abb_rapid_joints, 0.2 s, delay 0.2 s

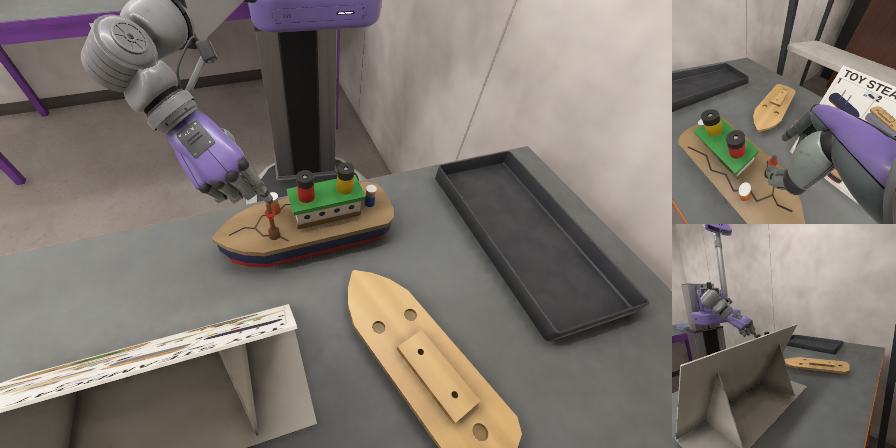R joints 24 88 171 42 -80 -44, 708 -132 190, -17 37 -91, 91 41 -1, 23, tips 15 20 122, 15 80 123, 6 36 87, -9 32 78, -18 32 71. Torso joints 709. Base. Camera 1102 -79 574, -61 11 -79, 17 99 1
MoveAbsJ [23.9,88.2,171.5,42.3,-79.6,-44.3], vmax, fine, tool0;
g_MoveTo 23.1;
Set_thumb [15.2,19.7,122.2];
Set_index [15.3,79.7,123.2];
Set_middle [6.5,36.0,86.6];
Set_ring [-8.8,31.5,78.4];
Set_little [-18.5,32.4,70.5];
Set_torso [709.1];
Set_base [0.0,0.0,0.0];

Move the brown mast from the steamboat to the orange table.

MoveAbsJ [23.2,86.3,177.9,43.2,-78.2,-45.1], vmax, fine, tool0;
g_MoveTo 1.6;
Set_thumb [15.7,29.5,119.7];
Set_index [15.8,71.9,122.8];
Set_middle [6.5,35.5,85.0];
Set_ring [-8.8,31.0,76.7];
Set_little [-17.5,31.9,69.5];
Set_base [-0.1,0.0,0.0];
